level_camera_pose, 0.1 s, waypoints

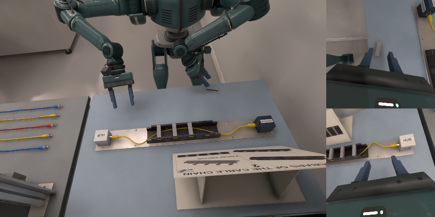R -204 549 416, 10 73 -68, -99 1 -13, 60. L 161 609 577, 61 78 -17, -25 -1 -97, 42. Base. Camera 673, -7 82 57, 100 8 0
R449637354510573432401501487060 L540652394561578483475499403042 B500500500

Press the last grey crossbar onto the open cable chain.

R449637354510573432401501486060 L545657394561577483474499403042 B499500500
